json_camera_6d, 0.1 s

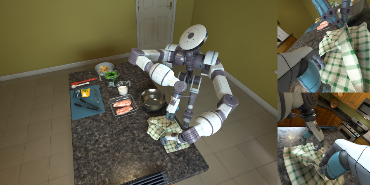R 250 193 1334, 4 76 65, -65 52 -55, 0, tips 22 48 153, 31 65 155, 6 60 153. L 235 379 1278, 3 76 65, 87 30 -39, 60, tips 21 -18 153, 30 -98 154, 6 -98 155. Camera 1156, -3 -76 -65
{"right": {"position": [0.250, 0.193, 1.334], "rotation": [0.756, 0.403, -0.516, -0.654, 0.516, -0.554], "gripper": 0.000, "thumb": [0.022, 0.048, 0.153], "index": [0.031, 0.065, 0.155], "middle": [0.006, 0.060, 0.153]}, "left": {"position": [0.235, 0.379, 1.278], "rotation": [0.495, -0.578, 0.650, 0.869, 0.301, -0.394], "gripper": 0.060, "thumb": [0.021, -0.018, 0.153], "index": [0.030, -0.098, 0.154], "middle": [0.006, -0.098, 0.155]}}

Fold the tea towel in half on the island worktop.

{"right": {"position": [0.250, 0.193, 1.334], "rotation": [0.755, 0.404, -0.516, -0.654, 0.516, -0.553], "gripper": 0.000, "thumb": [0.026, 0.084, 0.136], "index": [0.029, 0.038, 0.142], "middle": [0.007, 0.050, 0.147]}, "left": {"position": [0.235, 0.380, 1.278], "rotation": [0.487, -0.580, 0.653, 0.873, 0.296, -0.388], "gripper": 0.060, "thumb": [0.021, -0.018, 0.153], "index": [0.030, -0.098, 0.154], "middle": [0.006, -0.099, 0.154]}}
